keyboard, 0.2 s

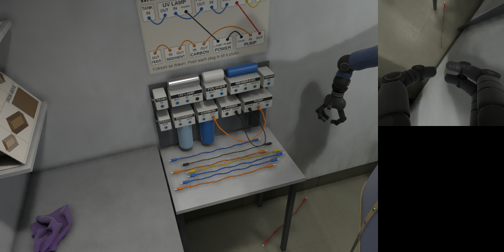R 681 1101 1388, -5 100 5, -69 -7 72, 17, tips 0 -21 158, 15 19 160, -15 19 160. Base. Camera 1883, -6 61 79, 100 9 0

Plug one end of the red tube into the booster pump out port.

> f19 x1
